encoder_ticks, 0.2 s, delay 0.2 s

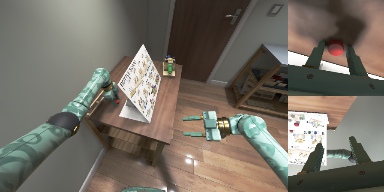R joints 5 44 -9 116 118 -76 121, 394 -170 883, 16 88 -45, -96 5 -26, 54. L joints 56 11 -22 51 71 -112 -46, 606 209 776, 0 -20 -98, 100 -4 0, 46. Torso joints 300. Base. Head 3 48. Camera 160 4 1333, 67 4 -74, 5 -100 0
2109,2549,1941,3372,3396,1188,3425,54,2684,2170,1798,2625,2861,770,1529,46,300,0,0,2048,2083,2594

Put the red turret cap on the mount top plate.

2109,2549,1941,3372,3396,1188,3425,54,2684,2170,1798,2626,2863,767,1532,40,300,0,0,2048,2083,2594
